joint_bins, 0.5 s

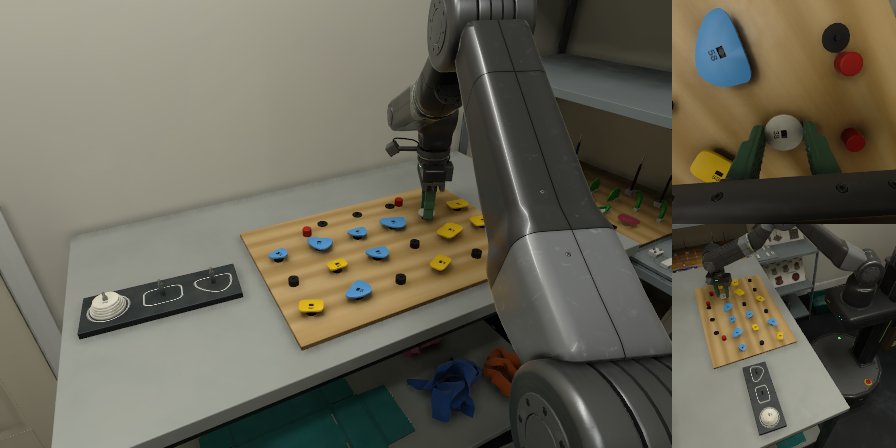R joints 17 65 50 0 65 -81, 689 -254 34, 0 0 -100, 90 -43 0, 37. Torso joints 447. Base. Camera -32 250 519, 80 -31 -52, -37 -93 -2

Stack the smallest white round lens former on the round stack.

126 118 129 128 138 130 77 128 128 128 128
